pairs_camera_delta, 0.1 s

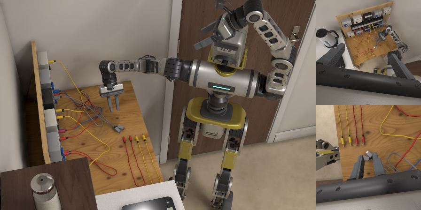R -209 18 2066, 13 94 31, -94 21 -26, 22. L 155 -238 1519, -76 34 55, 29 -58 76, 110. Base. Camera 1646, 5 -70 -71

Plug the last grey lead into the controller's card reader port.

R: position x=+14 y=+35 z=+13 rotation rx=+2.2 ry=-11.4 rz=-10.3 | L: position x=+0 y=+0 z=+0 | base forward=+0 left=+0 turn_left=+0.0
